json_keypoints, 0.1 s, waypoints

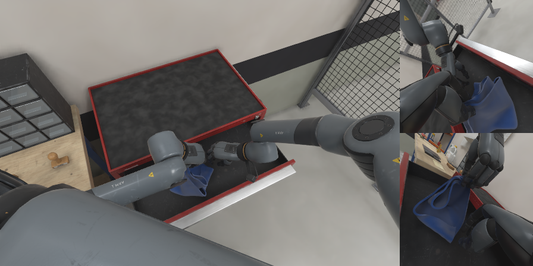R 459 80 921, 0 22 -98, 3 98 22, 11, tips 17 33 124, 25 61 125, 6 61 125, -14 61 121. L 380 160 1004, 5 30 -95, -62 76 21, 4, tips 19 -27 123, 24 -49 124, 6 -47 124, -13 -47 121. Camera 115 24 1674, 50 18 -84, 34 -94 0
{"right": {"points": [458.6, 53.6, 1038.0, 458.7, 64.3, 917.5, 459.6, 94.9, 924.3], "thumb": [17.1, 32.8, 123.9], "index": [24.7, 60.7, 124.6], "middle": [5.6, 60.8, 124.7], "ring": [-13.8, 61.2, 121.1]}, "left": {"points": [373.8, 124.0, 1117.9, 372.7, 169.6, 1006.3, 387.7, 151.1, 1001.2], "thumb": [18.9, -27.1, 123.3], "index": [23.6, -48.8, 124.4], "middle": [5.6, -47.3, 124.4], "ring": [-12.6, -47.1, 121.3]}}

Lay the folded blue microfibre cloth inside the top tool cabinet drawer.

{"right": {"points": [441.8, 75.4, 1022.1, 441.7, 96.3, 902.9, 442.4, 126.3, 912.3], "thumb": [17.3, 33.5, 123.9], "index": [24.5, 59.8, 125.2], "middle": [5.6, 59.8, 125.2], "ring": [-14.1, 60.8, 121.1]}, "left": {"points": [373.9, 123.9, 1117.9, 374.0, 168.0, 1005.9, 386.3, 152.8, 1001.7], "thumb": [18.7, -48.6, 116.5], "index": [22.5, -35.8, 118.7], "middle": [5.6, -41.5, 121.5], "ring": [-13.1, -47.7, 121.1]}}
